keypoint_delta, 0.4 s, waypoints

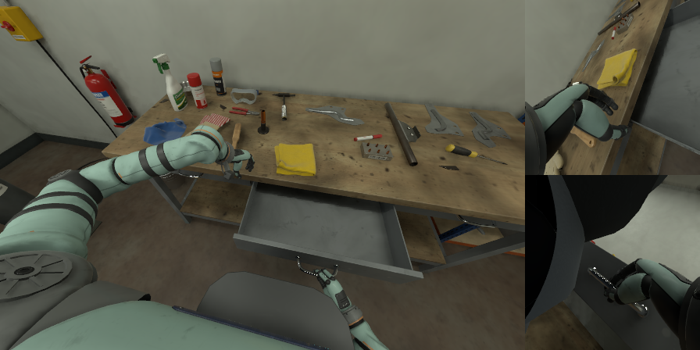R 174 660 111, -36 64 68, -16 -76 63, 0, tips 13 40 103, 18 48 104, 4 33 99. L -67 455 382, 0 100 0, -67 0 -74, 30, tips 13 -18 104, 18 -61 105, 3 -61 105. Base. Head 12 48. Camera 702, -1 78 63, 100 1 0

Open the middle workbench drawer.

R496496484501504497499497503t500528483i499482490m501494496 L499500499498500498504499504t500500500i500500500m500499500 B500500500 E501500
